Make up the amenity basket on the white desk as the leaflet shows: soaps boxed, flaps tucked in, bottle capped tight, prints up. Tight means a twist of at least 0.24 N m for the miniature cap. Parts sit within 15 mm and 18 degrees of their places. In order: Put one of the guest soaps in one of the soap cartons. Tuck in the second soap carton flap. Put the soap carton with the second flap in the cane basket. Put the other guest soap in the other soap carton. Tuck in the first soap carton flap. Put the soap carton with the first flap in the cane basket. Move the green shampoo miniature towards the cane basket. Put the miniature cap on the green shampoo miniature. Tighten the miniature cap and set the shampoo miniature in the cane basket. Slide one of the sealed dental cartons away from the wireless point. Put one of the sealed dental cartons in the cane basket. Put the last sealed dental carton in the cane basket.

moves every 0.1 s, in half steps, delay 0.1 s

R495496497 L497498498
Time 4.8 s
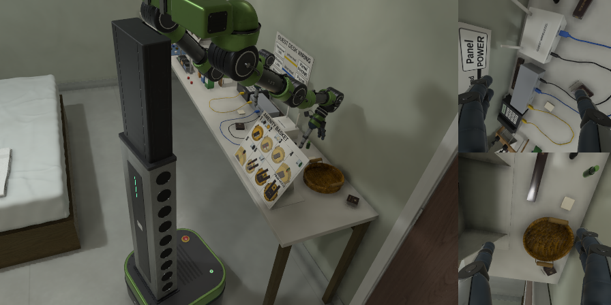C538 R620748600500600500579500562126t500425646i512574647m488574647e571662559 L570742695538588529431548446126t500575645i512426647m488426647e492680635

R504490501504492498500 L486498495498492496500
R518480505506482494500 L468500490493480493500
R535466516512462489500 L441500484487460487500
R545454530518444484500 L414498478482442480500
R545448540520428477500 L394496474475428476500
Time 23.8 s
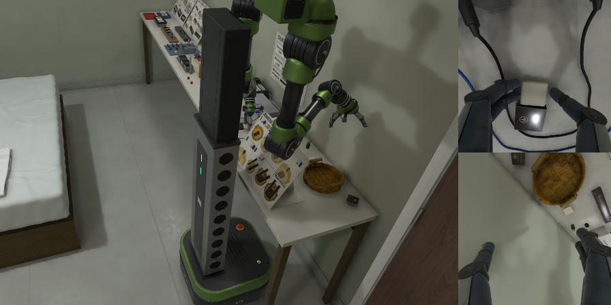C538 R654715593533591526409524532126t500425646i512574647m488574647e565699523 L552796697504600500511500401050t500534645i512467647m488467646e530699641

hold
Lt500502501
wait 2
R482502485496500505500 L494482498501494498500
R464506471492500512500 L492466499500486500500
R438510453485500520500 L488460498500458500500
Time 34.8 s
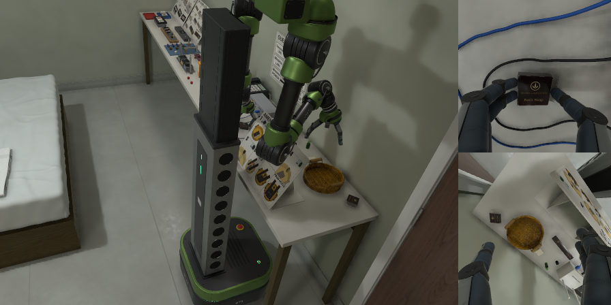C538 R622721569500600500404500529126t500425646i512574647m488574647e556696510 L546795697498600500600502507051t500535645i512466646m488466647e527699619

Lt500499500i500501500m500501500
Lt500501500i500499500m500499500
Lt500502500i500497500m500497500
Lt500504500i500496500m500496500
Lt500505500i500495500m500495500
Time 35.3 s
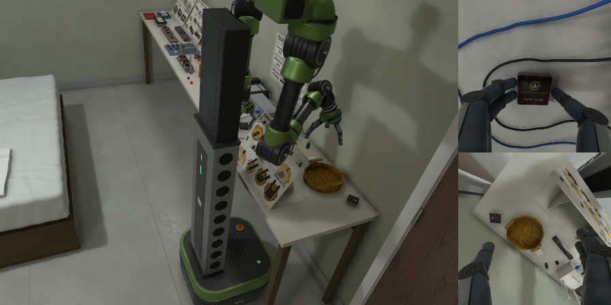C538 R622721569500600500404500529126t500425646i512574647m488574647e556696510 L546795697498600500600502507056t500537645i512464646m488464647e527699619

Lt500511500i500490500m500490500
hold
hold
hold
L501500498
L507506498
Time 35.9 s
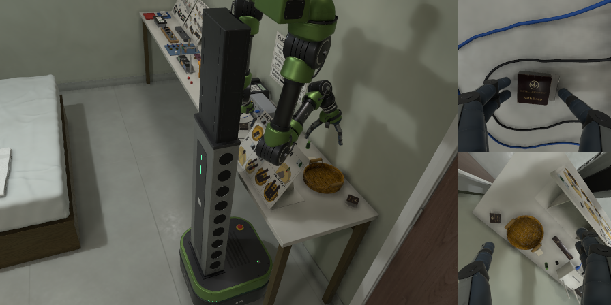C538 R622721569500600500404500529126t500425646i512574647m488574647e556696510 L546795697498600500600502507076t500547645i512454646m488454647e527699619

L513510498
L511512499
L506512500
L500508500500500500500
hold
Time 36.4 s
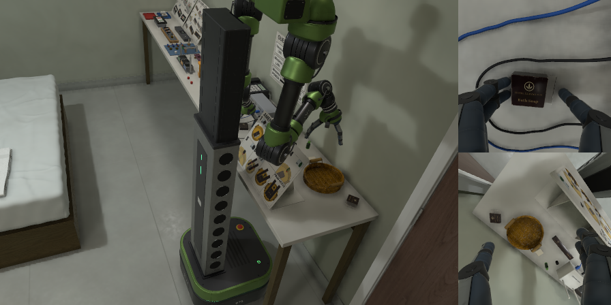C538 R622721569500600500404500529126t500425646i512574647m488574647e556696510 L548797697498600500600502507076t500547645i512454646m488454647e527699621

hold
hold
Lt500495500i500505500m500504500
Lm500505500
Lt500494500i500505500m500505500
Lt500494500i500505500m500505500
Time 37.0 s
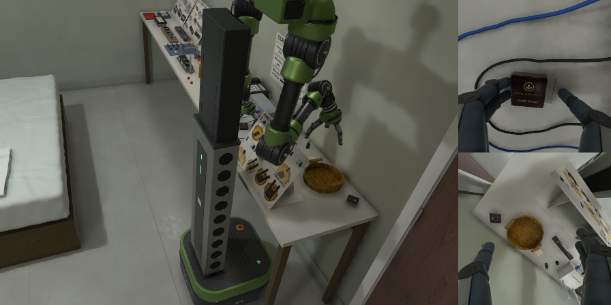C538 R622721569500600500404500529126t500425646i512574647m488574647e556696510 L548797697498600500600502507071t500546645i512458646m488458647e527699621

Li500505500m500505500
Lt500494500i500505500m500505500
Lt500499501i500505501m500505500
Lt500498500i500501500m500501499
Lt500496500i500502500m500502500
